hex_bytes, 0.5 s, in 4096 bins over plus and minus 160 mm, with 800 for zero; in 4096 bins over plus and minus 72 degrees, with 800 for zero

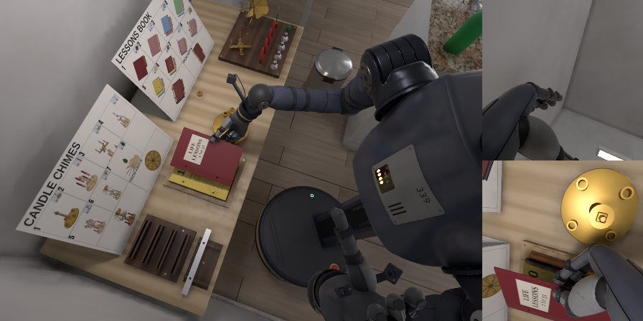R -47 793 384, -73 37 -58, 14 91 39, 0, tips 15 40 123, 23 51 125, 5 52 125, -11 43 56, -22 41 51. L 143 278 12, -30 -70 65, -11 70 70, 96, tips 15 12 123, 21 -106 124, 4 -106 125, -13 -107 122, -28 -104 102. Camera 898, 5 93 37, 100 -6 0

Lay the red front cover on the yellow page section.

7788128C48167EF862FFF800800800800800800800800800800800800800800800800800800800800800000800800800800800800800800800800800800800800800
